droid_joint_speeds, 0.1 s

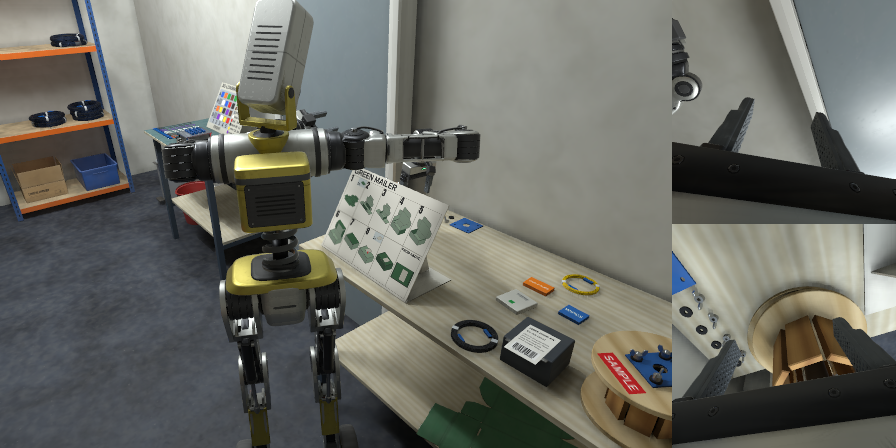R joints 92 98 -105 104 89 -70 -14, 341 -496 949, 14 5 -99, -35 94 0, 100. L joints 72 10 -78 114 4 -42 33, 405 -205 1205, 50 -87 0, 71 41 57, 62. Torso joints 468. Base. Camera -1141 11 1620, 88 -13 -46, -16 -99 -2

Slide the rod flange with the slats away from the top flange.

[0.11, -0.32, 0.27, -0.09, 0.02, -0.54, 0.75, 0.09, 0.00, 0.00, 0.00, 0.00, 0.00, 0.00, 0.00, 0.43, 0.000, 0.000, 0.000, 0.00]
